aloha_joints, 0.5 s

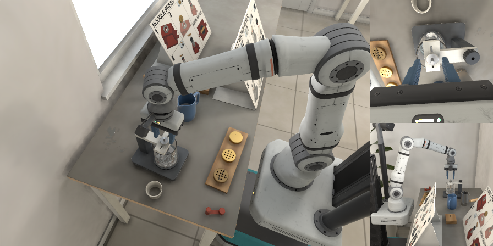R joints -21 12 99 0 69 113, 508 170 173, 0 0 -100, 100 -3 0, 42. Torso joints 317. Base. Camera 312 505 794, 21 -54 -82, -93 -37 1
[-0.362, 0.204, 1.727, 0.000, 1.206, 1.968, 0.38, 0.317, 0.000, 0.000, 0.000]

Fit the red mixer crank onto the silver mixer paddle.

[-0.424, 0.136, 1.789, -0.006, 1.216, 1.727, 0.38, 0.317, 0.000, 0.000, 0.000]
